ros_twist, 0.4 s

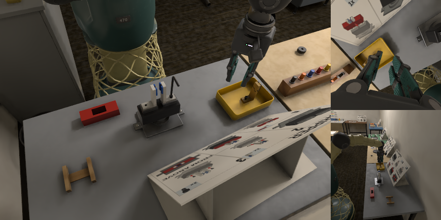R 701 240 145, 0 0 -100, -69 -72 0, 29. Camera 1069 -88 601, -55 17 -81, 30 96 0

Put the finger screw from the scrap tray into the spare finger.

twist: {linear: {x: 0.012, y: 0.051, z: -0.034}, angular: {x: 0.00, y: 0.00, z: -0.51}}
gripper: {position: 0.029}
